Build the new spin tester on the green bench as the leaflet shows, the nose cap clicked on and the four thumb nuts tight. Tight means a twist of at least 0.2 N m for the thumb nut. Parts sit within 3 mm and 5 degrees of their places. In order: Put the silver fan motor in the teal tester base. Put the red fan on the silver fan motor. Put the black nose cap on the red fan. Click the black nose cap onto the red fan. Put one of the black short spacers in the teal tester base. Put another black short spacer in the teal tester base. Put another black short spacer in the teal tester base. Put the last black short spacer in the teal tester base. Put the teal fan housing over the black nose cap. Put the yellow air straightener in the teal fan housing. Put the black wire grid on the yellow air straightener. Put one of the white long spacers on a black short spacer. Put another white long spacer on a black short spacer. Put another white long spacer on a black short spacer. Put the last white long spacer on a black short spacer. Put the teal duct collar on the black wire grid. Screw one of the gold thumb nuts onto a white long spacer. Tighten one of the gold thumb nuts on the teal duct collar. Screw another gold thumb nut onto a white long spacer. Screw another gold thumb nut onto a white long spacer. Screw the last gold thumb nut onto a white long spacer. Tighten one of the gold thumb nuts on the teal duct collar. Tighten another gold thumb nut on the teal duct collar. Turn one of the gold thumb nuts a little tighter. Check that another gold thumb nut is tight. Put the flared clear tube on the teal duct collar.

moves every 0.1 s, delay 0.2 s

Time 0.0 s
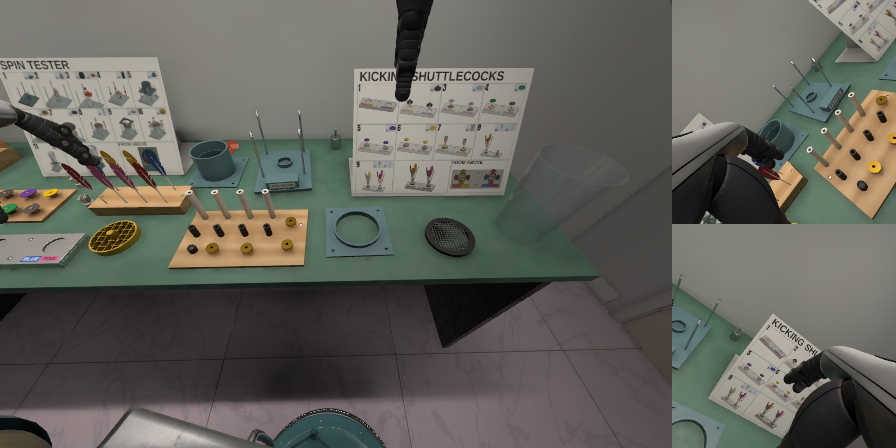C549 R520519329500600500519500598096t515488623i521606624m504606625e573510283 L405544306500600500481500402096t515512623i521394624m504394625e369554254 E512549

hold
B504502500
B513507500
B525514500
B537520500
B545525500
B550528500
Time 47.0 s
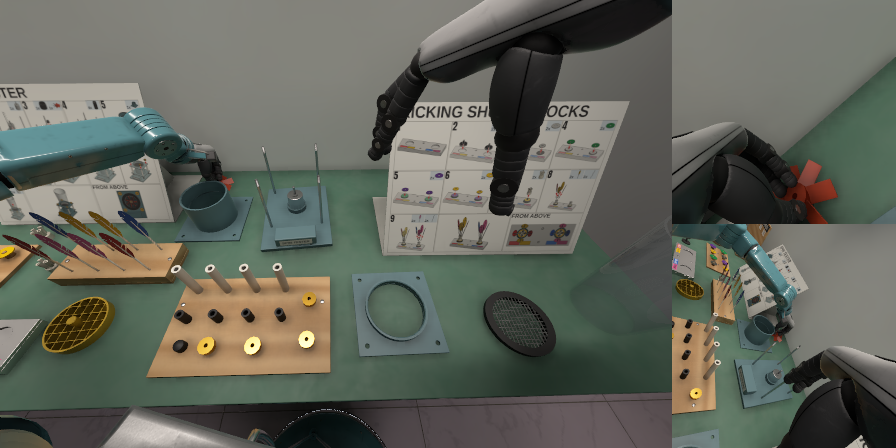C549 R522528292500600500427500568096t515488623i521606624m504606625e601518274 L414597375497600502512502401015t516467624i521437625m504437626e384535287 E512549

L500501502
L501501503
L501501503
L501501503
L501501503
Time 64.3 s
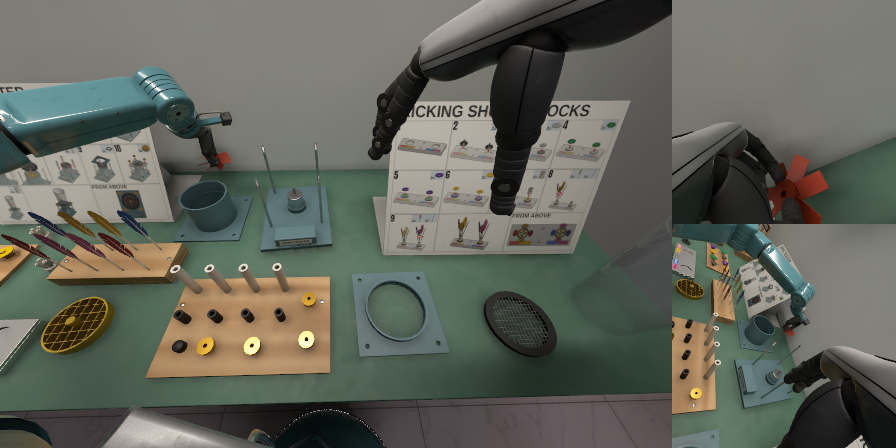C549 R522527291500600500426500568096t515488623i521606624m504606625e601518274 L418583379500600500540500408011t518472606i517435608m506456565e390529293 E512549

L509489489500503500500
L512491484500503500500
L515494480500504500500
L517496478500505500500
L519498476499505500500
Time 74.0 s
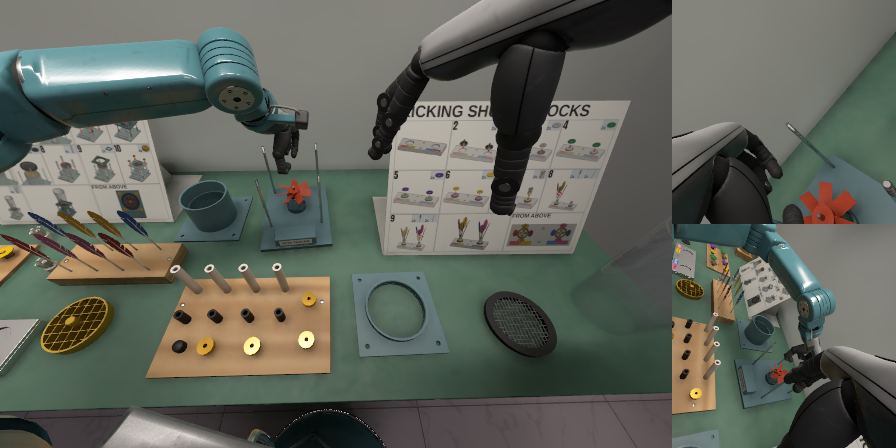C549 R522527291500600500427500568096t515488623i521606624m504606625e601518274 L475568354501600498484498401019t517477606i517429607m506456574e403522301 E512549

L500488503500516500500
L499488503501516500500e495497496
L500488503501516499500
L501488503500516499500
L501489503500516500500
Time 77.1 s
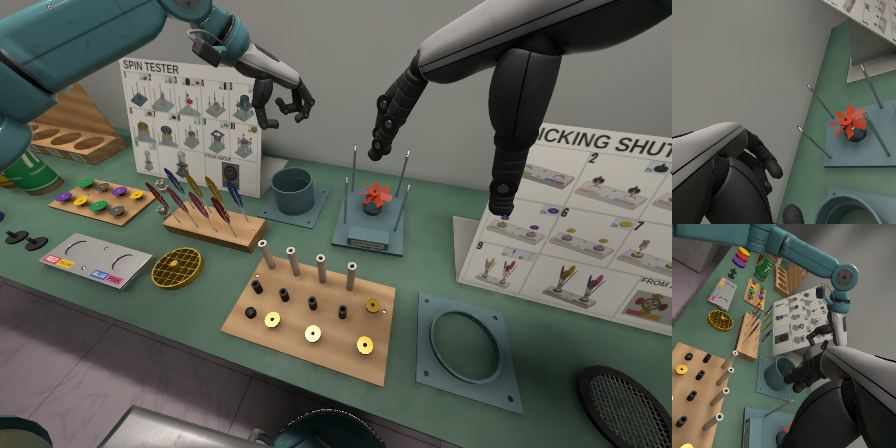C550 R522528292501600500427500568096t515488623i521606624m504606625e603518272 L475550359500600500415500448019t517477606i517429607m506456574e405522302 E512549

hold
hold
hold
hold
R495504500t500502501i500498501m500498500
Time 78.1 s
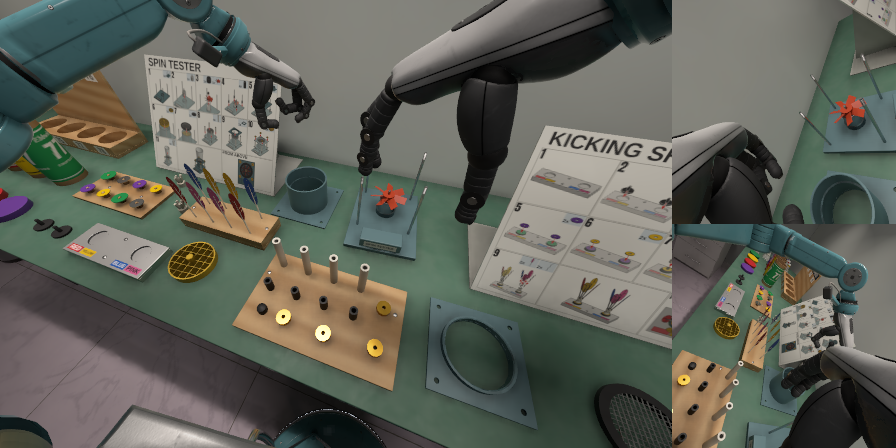C549 R517532291501600500427500568084t515497624i521596626m504596625e599519275 L475550359500600500415500448019t517477606i517429607m506456574e403522301 E512549

R465528497t500514500i500488500m500488500
R462531496500501501500t500513500i500489500m500488500
R461532496t500511500i500488500m500488500
R460532496500501500500t500509500i500489500m500489500
R460532497t500507500i500494500m500495500
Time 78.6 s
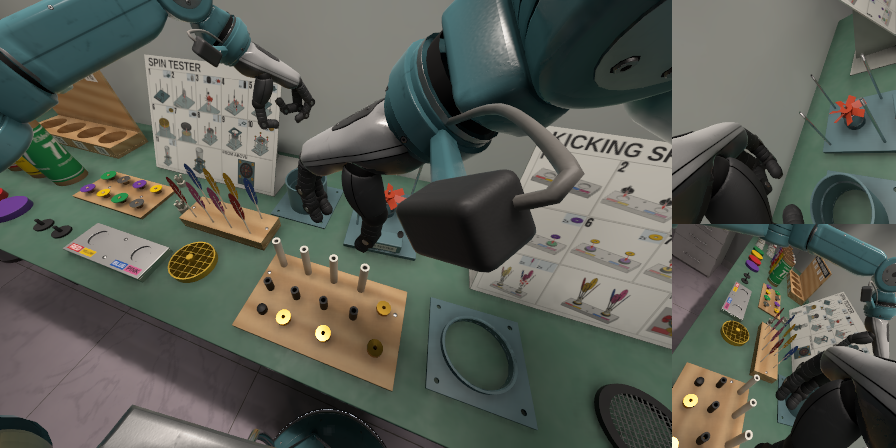C549 R499546289501600500428500569045t515517624i521577626m504577625e587522282 L475550359500600500415500448019t517477606i517429607m506456574e403522301 E512549

R460532497501501501500t500502500i500497500m500496500
R462532497501501501500t500499500m500499500
R463530497t500504499i500495499m500497499e467503504
R468528498500501500500t500502500i500499500m500499500e473490501
R475525498t500504499i500498499m500498499e478491500
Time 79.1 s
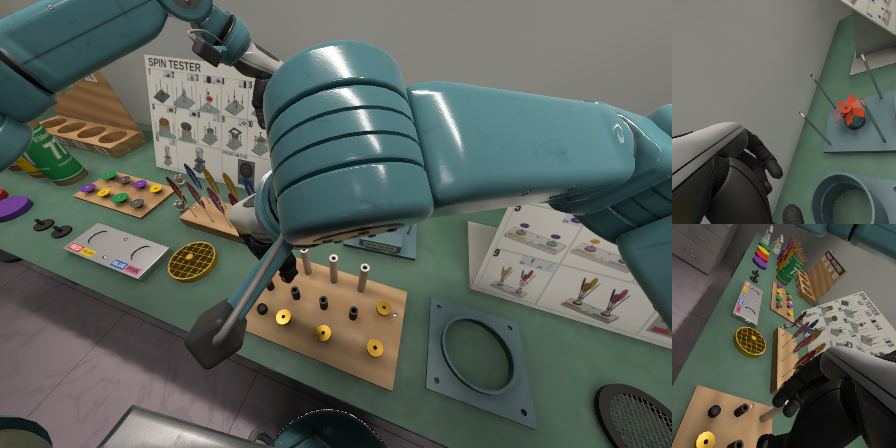C549 R478563287501600500429500570030t515523624i521568626m504569625e567528288 L475550359500600500415500448019t517477606i517429607m506456574e403522301 E512549

R483523498t500500501i500502500m500501500
R489520499t500499500m500501500
R492518500
R494517500
R497518500
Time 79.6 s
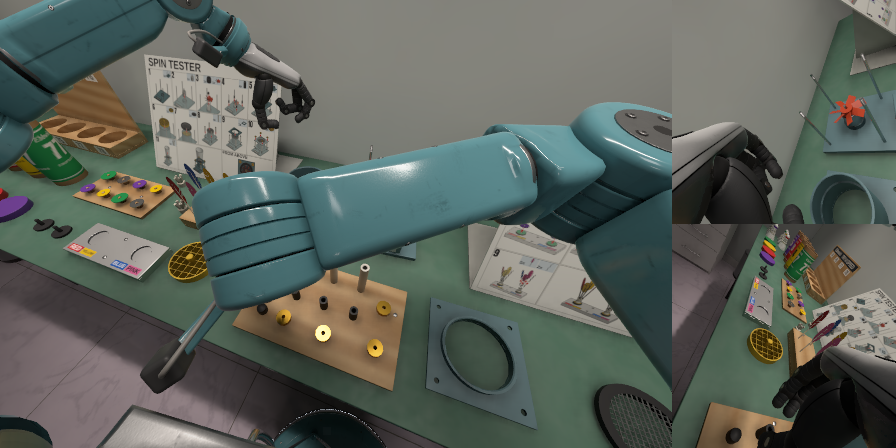C549 R468576286501600500429501571027t515526624i521567625m504568625e556527289 L475550359500600500415500448019t517477606i517429607m506456574e403522301 E512549

R498519500
R499521499
R499521500e499517500
R500520500e501525500
R501520500e501529499
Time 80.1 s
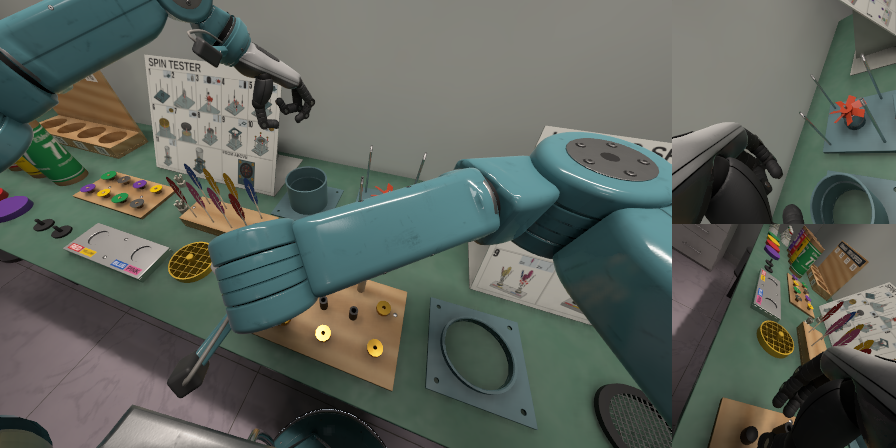C549 R466586286501600500429500571028t515525624i521568625m504568625e554533289 L475550359500600500415500448019t517477606i517429607m506456574e403522301 E512549

R501517501e501525498
R500512501
R500506500e500510499
hold
hold
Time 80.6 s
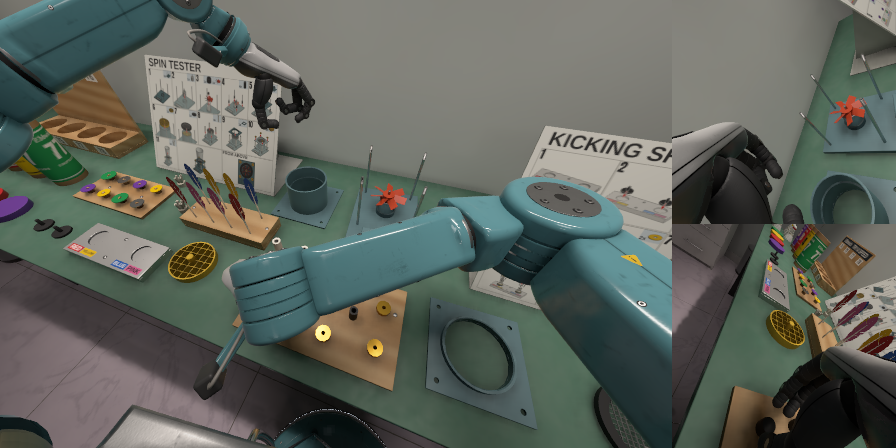C549 R466594286501600500429500571028t515525624i521568625m504568625e555545289 L475550359500600500415500448019t517477606i517429607m506456574e403522301 E512549

hold
hold
R499502500
R499504499500501501500e500511498
R500505499e500515497
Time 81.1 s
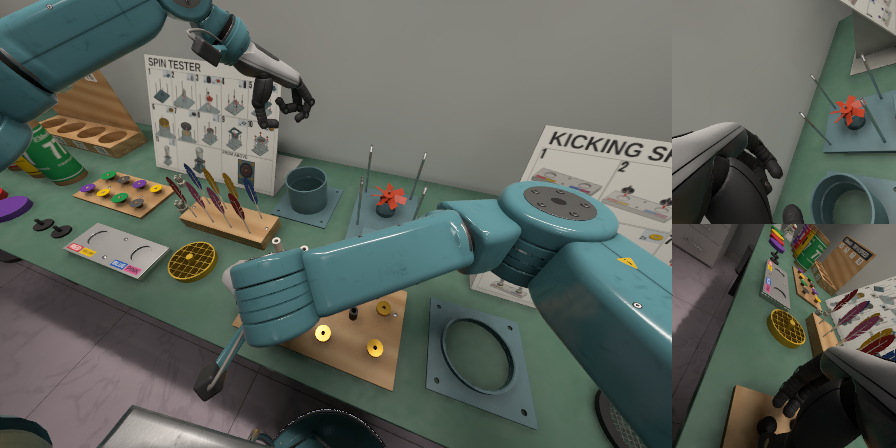C549 R466594286501600500429500571028t515525624i521568625m504568625e555546288 L475550359500600500415500448019t517477606i517429607m506456574e403522301 E512549

R500504499e500514497
R500504500
R500504500
R500504500
R500504500
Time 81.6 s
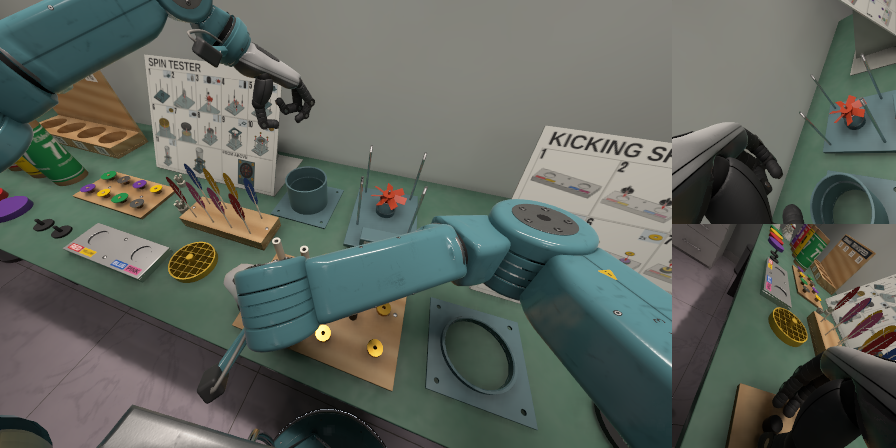C549 R466597286500600500430500571028t515525624i521568625m504568625e555552287 L475550359500600500415500448019t517477606i517429607m506456574e403522301 E512549

hold
hold
hold
Rt500504500i500496500m500496500
hold
Rt500504500i500496500m500496500
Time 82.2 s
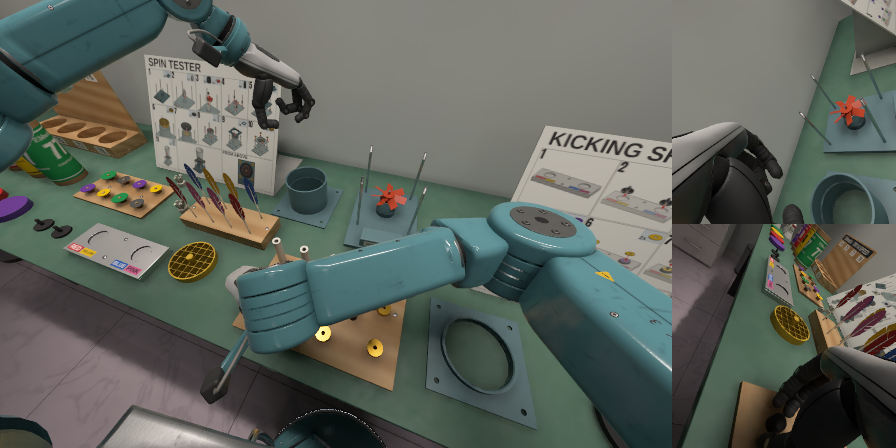C549 R466598286500600500430500571027t515525624i521568625m504568625e555553287 L475550359500600500415500448019t517477606i517429607m506456574e403522301 E512549

Rt500504500i500496500m500496500
Ri500496500m500496500
Rt500503500i500496500m500496500
Rt500503500i500496500m500496500
Rt500499500i500496500m500495500
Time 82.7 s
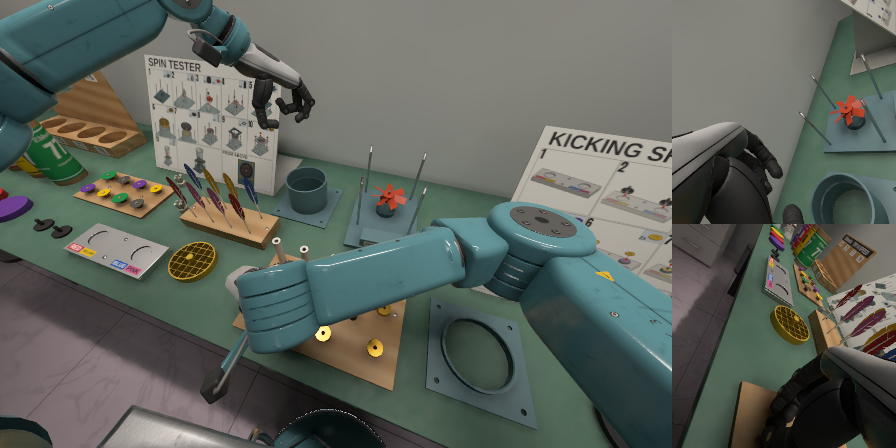C549 R466598286500600500430500571015t515531624i521561625m504561625e555553287 L475550359500600500415500448019t517477606i517429607m506456574e403522301 E512549

Ri500495500m500501500
Rt500505499i500498499m500500499
Rt501512497i500497498m500498499
Rt501514497i500496498m500496499
Rt501509498m500497499
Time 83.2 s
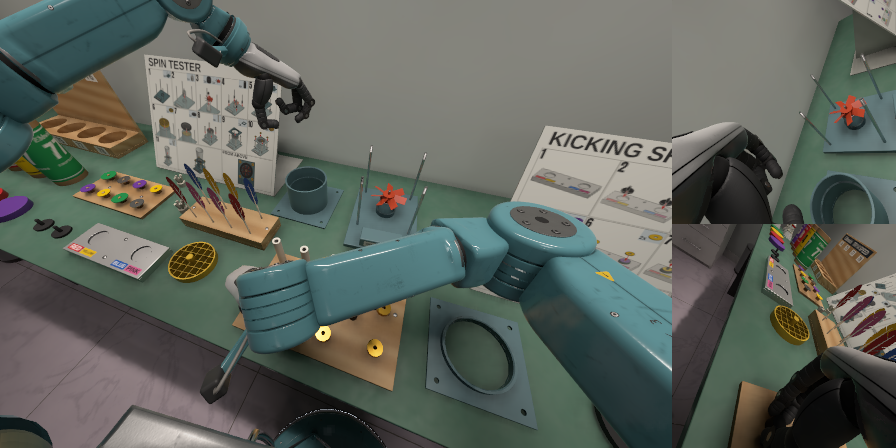C549 R466598286500600500430500571012t515531624i521557625m504560625e555553287 L475550359500600500415500448019t517477606i517429607m506456574e403522301 E512549

Rt500509497i499494498m500496498
hold
Rt500510497i499493498m500494498
hold
hold
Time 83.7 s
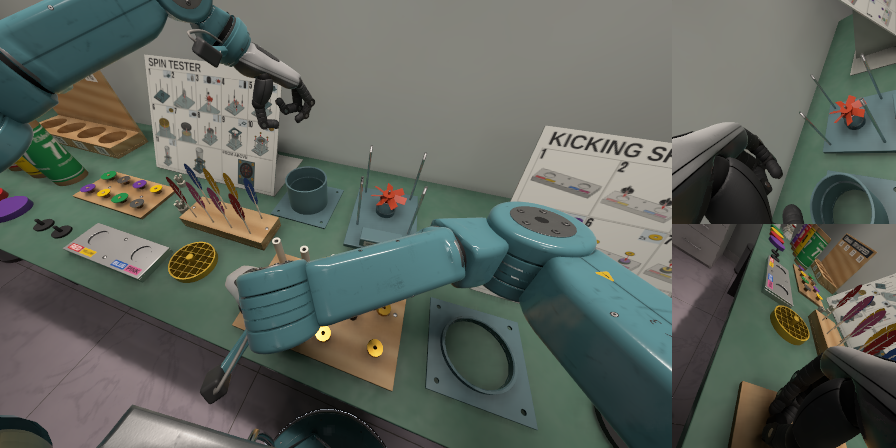C549 R466598286500600500430500571009t516534624i521558625m504559625e555553287 L475550359500600500415500448019t517477606i517429607m506456574e403522301 E512549

R500497500
R500495500
R500494500
R500494500
R500495499
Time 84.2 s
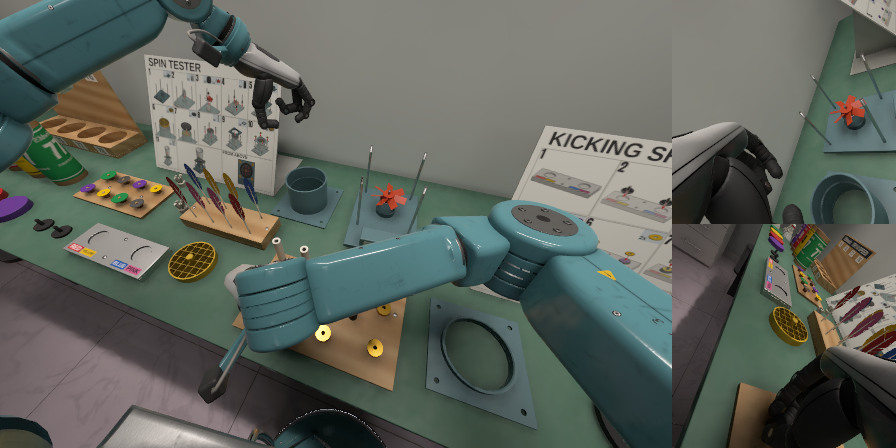C549 R466596286500600500430500571009t515534624i521557625m503559625e555552287 L475550359500600500415500448019t517477606i517429607m506456574e403522301 E512549

R500495499
hold
hold
hold
R500494500
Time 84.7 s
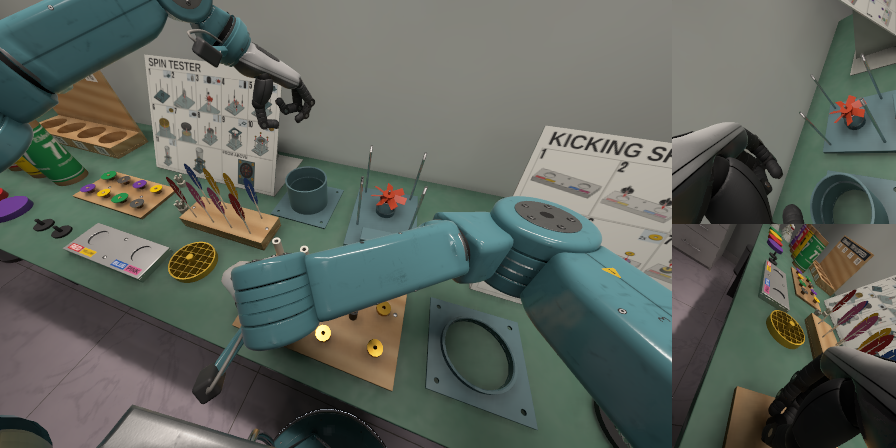C549 R466594286500600500430500571009t515534624i521557625m503559625e554551288 L475550359500600500415500448019t517477606i517429607m506456574e403522301 E512549

R500487500
R500479500
R500474500e499476504
R501471501e501462504
R503470502e504456502
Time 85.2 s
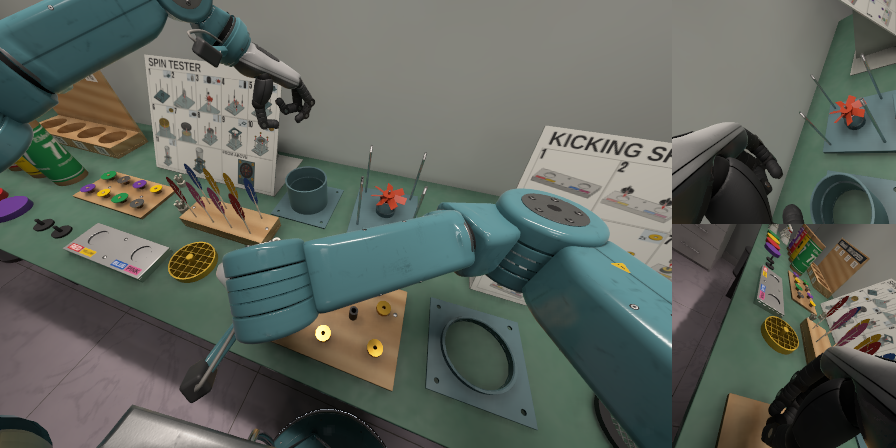C549 R466588286500600500430500571009t515534624i521557625m503559625e554548288 L475550359500600500415500448019t517477606i517429607m506456574e403522301 E512549

R508472505500501500500e508461500
R513476508500502500500
R520481514500502500500
R527484519500503500500
R533487523500503500500e534493496
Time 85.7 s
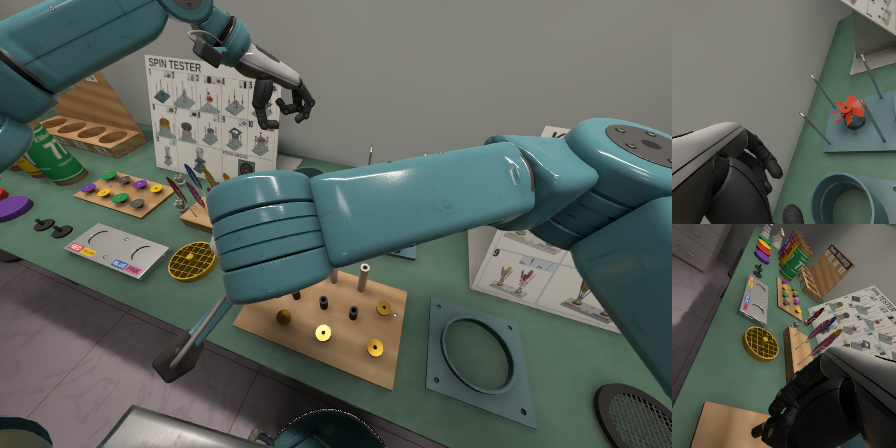C549 R470574288500600501431499573009t515534624i521557625m503559625e558530289 L475551359500600500415500448019t517477606i517429607m506456574e403522301 E512549

R537489525500503499500
R539489527500504499500
R539490527499504500500
R539490527500504500500t500511497
R538490527500504500500t500510497i500495498
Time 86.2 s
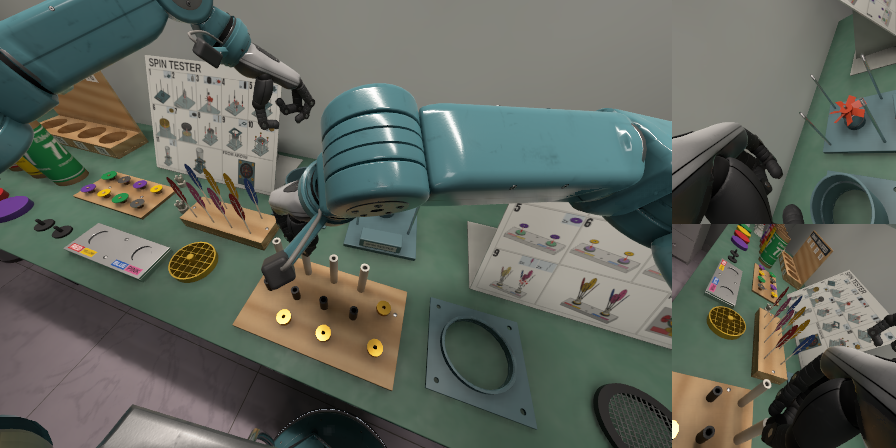C549 R489567302500600501436500577009t515534624i521557625m503559625e575528287 L475551359500600500415500448019t517477606i517429607m506456574e403522301 E512549

R538490527500504499500t500511496i500494497m501494497
R538490527500504499500t500513496i500493497
R537491527500504500500t500514495i499492497m501493496
R535492527500503500500m501493497
R530494528500502499500e514498492
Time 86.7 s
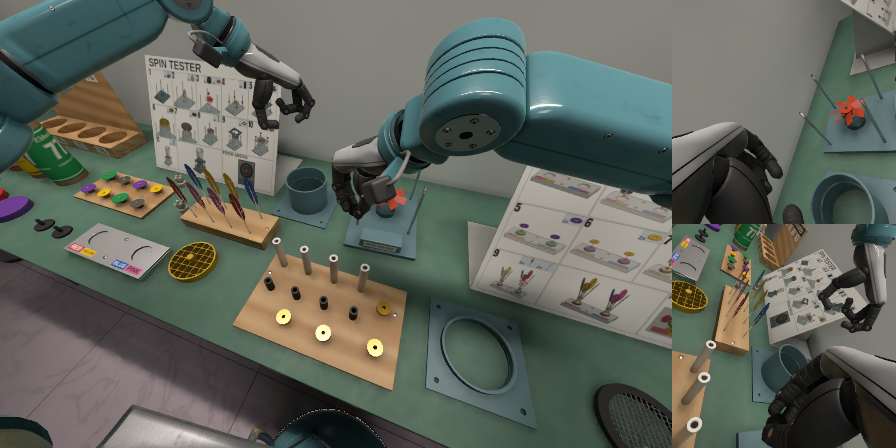C549 R509562316500600500441500581009t515534624i521556624m504559625e592528281 L475551359500600500415500448019t517477606i517429607m506456574e403522301 E512549

R524495528500502499500
R519497528
R517498528
R515499529
R512500531
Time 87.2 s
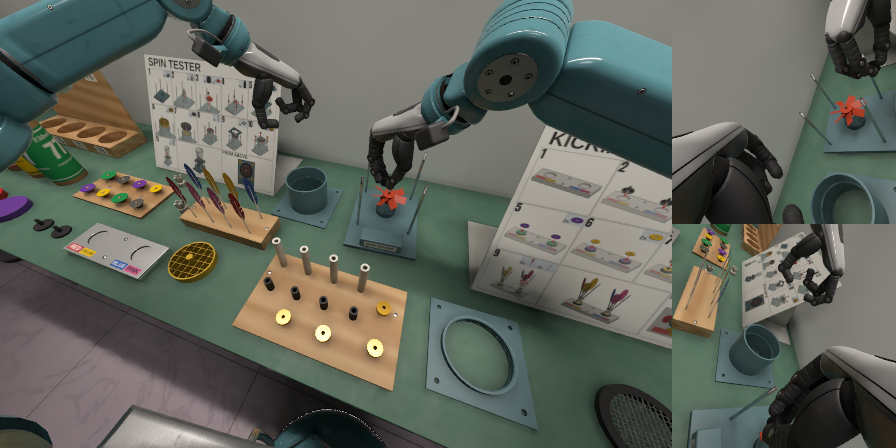C549 R522559331501600500444501583009t515534624i521556625m505559625e598528278 L475550359500600500415500448019t517477606i517429607m506456574e403522301 E512549

R511502529501501500500
R510504525
R508506519
R505508514
R503511509t501512497i500494498m500493497e498502501
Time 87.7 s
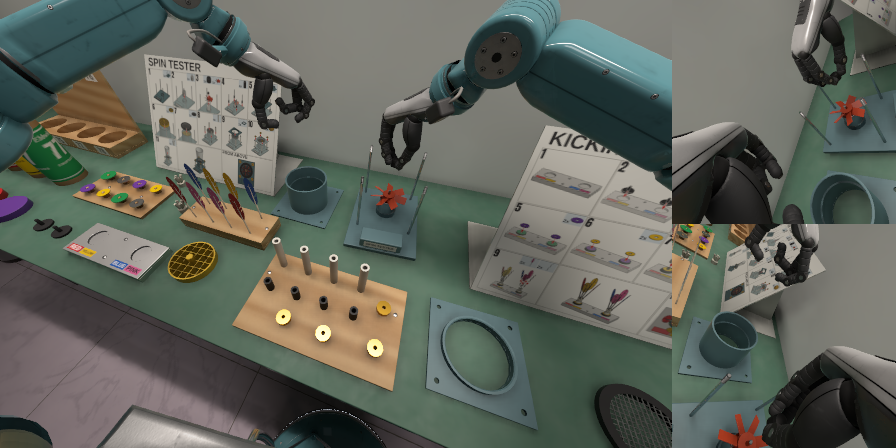C549 R528560345501600500445500583009t515534624i521556625m505559625e595530280 L475550359500600500415500448019t517477606i517429607m506456574e403522301 E512549

R502513506t500509498i500496499m500494497
R501514504
R501516502
R500517501
R500518500
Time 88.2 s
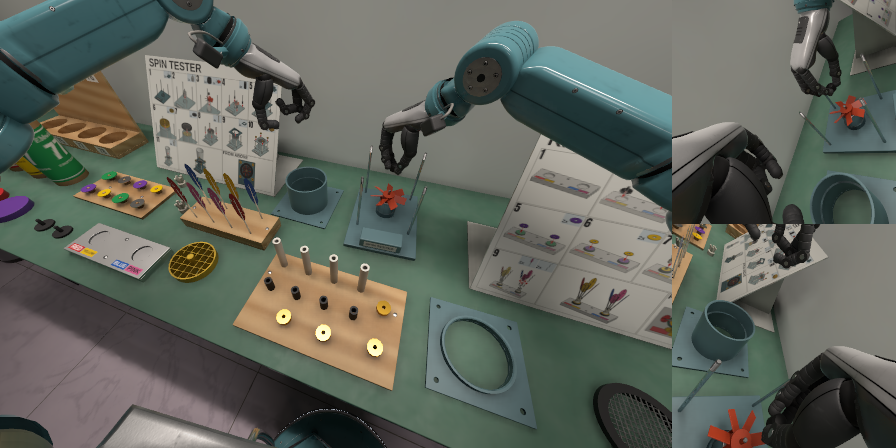C549 R530567350501600500445500583009t515533624i521556625m504559625e594532280 L475551359500600500415500448019t517477606i517429607m506456574e403522301 E512549

R500518500
R500518500
R500515500
R500512500
hold
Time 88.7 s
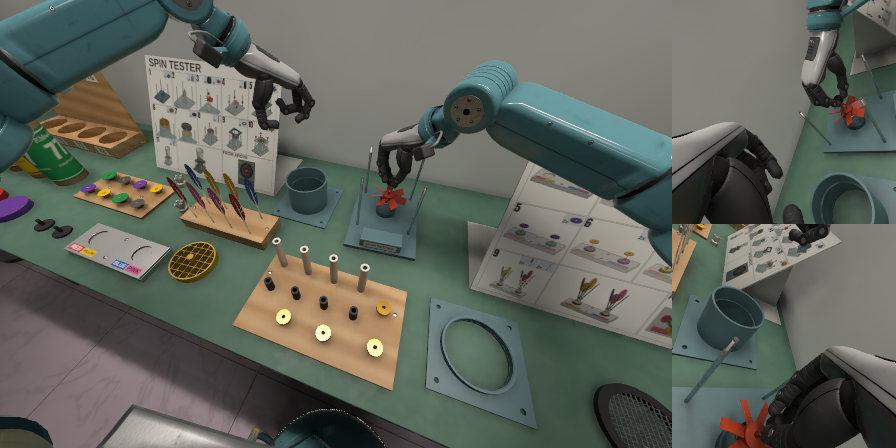C549 R530576350501600501445500583009t515533624i521556625m504559625e595538280 L475551359500600500415500448019t517477606i517429607m506456574e403522301 E512549

R500502500
hold
Rt501511497
hold
hold
R500501499
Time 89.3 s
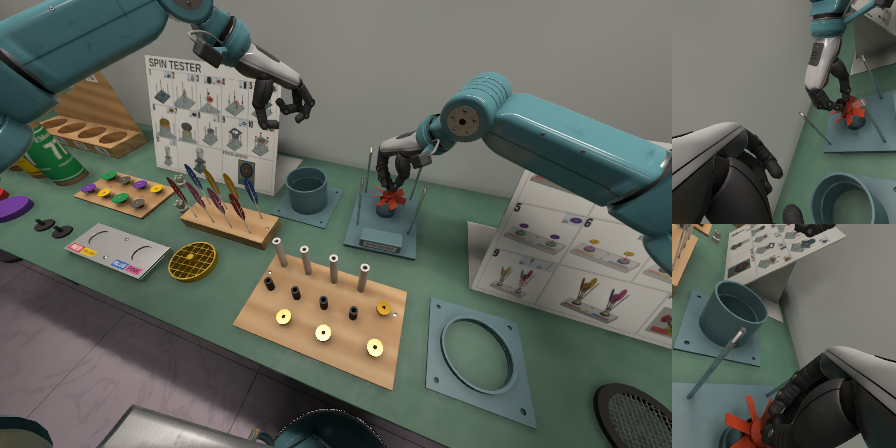C549 R530578350501600501445500583009t515534624i521556625m504559625e595539280 L475551359500600500415500448019t517477606i517429607m506456574e403522301 E512549

hold
R500501499501500500500
R500501499
R501502499501500499500
R501501499501500499500
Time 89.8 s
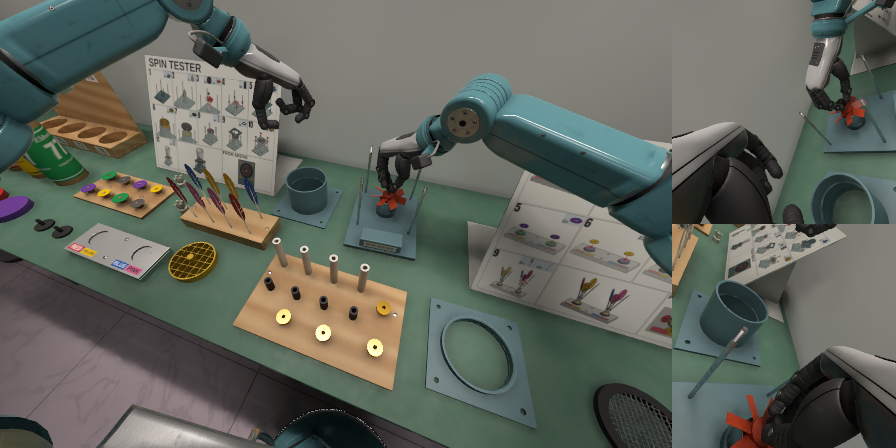C549 R530578349501600501445499583009t516534624i521557625m504559625e595540280 L475551359500600500415500448019t517477606i517429607m506456574e403522301 E512549

R500501499
R499501499501500500500
R500501499
R500501499501500500500
hold
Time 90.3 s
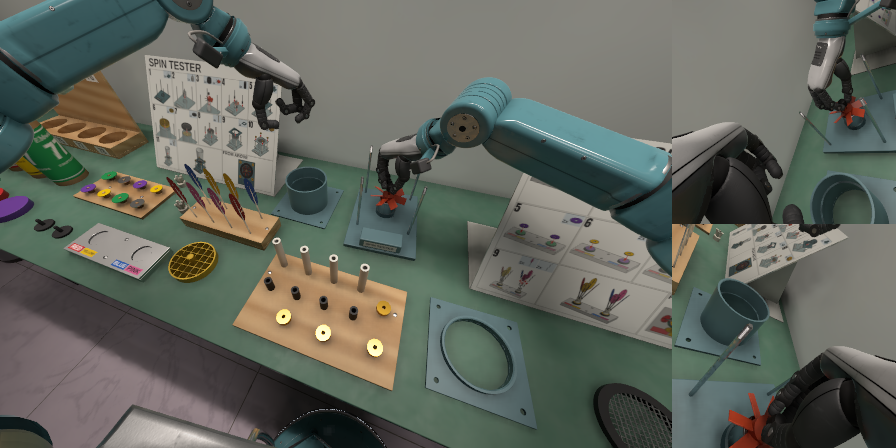C549 R530579349502600503445499583009t516534624i521557625m504559625e596540279 L475551359500600500415500448019t517477606i517429607m506456574e403522301 E512549

R500500500
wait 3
R500501500
R500502500
R501502500
R501502500
